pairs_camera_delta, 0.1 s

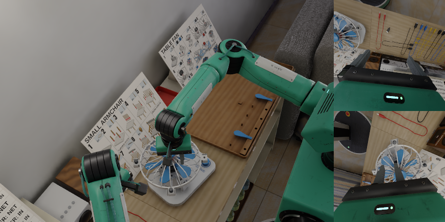R 33 170 1196, 11 63 77, -99 7 8, 27. L -131 261 969, 11 64 76, -47 71 -52, 110. Base. Camera 1322, -10 -64 -76

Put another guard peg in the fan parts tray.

R: position x=-22 y=+35 z=-20 rotation rx=-0.2 ry=-1.1 rz=-0.4 | L: position x=+0 y=+0 z=+0 | base forward=+0 left=+0 turn_left=+0.0
